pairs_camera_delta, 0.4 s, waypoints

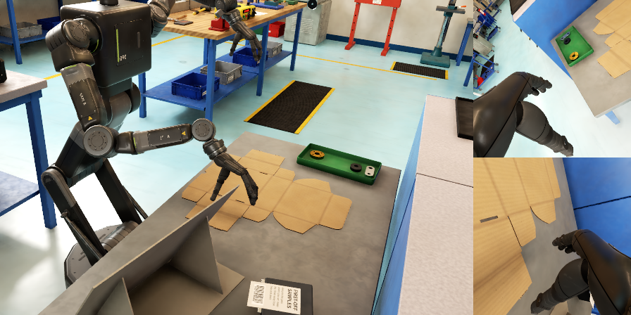R -11 124 1274, -9 100 -2, 100 9 2, 96, tips 15 -12 123, 21 106 124, 4 106 125, -13 107 122, -28 104 102. L 31 -427 1795, -8 89 46, -91 -25 32, 96, tips 15 12 123, 21 -106 124, 4 -106 125, -13 -107 122, -28 -104 102. Base. Camera 776, 8 -88 -46

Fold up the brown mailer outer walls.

R: position x=-18 y=-12 z=+5 rotation rx=+17.5 ry=+14.3 rz=+8.1 thumb thumb_x=+0 thumb_y=+0 thumb_z=+0 index index_x=+0 index_y=+0 index_z=+0 ring ring_x=+0 ring_y=+0 ring_z=+0 little little_x=+0 little_y=+0 little_z=+0 | L: position x=+0 y=+0 z=+0 | base forward=+0 left=+0 turn_left=+0.0
